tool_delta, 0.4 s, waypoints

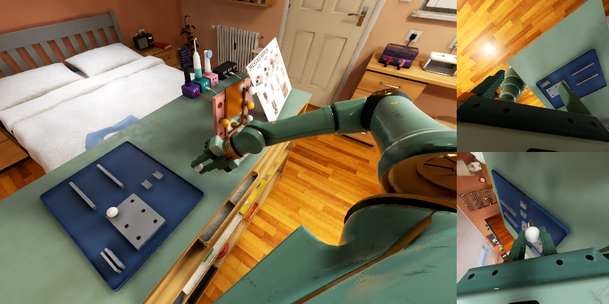R -95 475 376, -79 61 -1, 61 79 -7, 28. L -486 184 -38, -1 100 0, -11 0 99, 110. Base. Head -36 47. Camera 578, 0 73 68, 100 0 0

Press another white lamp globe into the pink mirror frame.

R559536446522526450490 L500500500500500500500 B500500500
